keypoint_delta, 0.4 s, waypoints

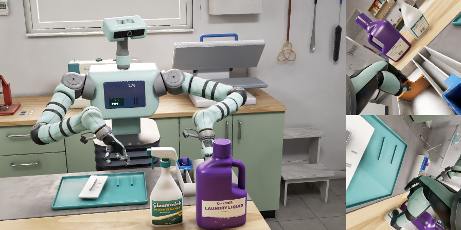R -212 622 1452, 18 65 -74, 78 36 51, 37, tips 12 5 95, 13 73 96, 5 36 62. L 125 679 1522, 3 100 -7, -19 8 98, 0, tips 12 -32 104, 17 -43 106, 3 -45 105. Base. Camera 750, -1 29 96, 100 2 0

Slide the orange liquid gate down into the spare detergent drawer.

R500500500500501499501501499t500501500m500500500 L500491501498500504500499496t500503500i500497500m500497500
